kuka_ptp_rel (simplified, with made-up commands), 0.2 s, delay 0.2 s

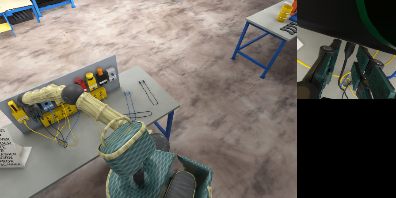R joints 115 1 9 55 -13 -57 38, 1005 -183 200, 7 -4 -100, -48 -88 0, 30. Torso joints 705. Base. Camera -99 238 1433, 27 -59 -76, -90 -43 1

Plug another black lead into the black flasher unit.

PTP_REL {A1 3.34, A2 -0.43, A3 0.01, A4 5.58, A5 0.08, A6 2.18, A7 0.77}
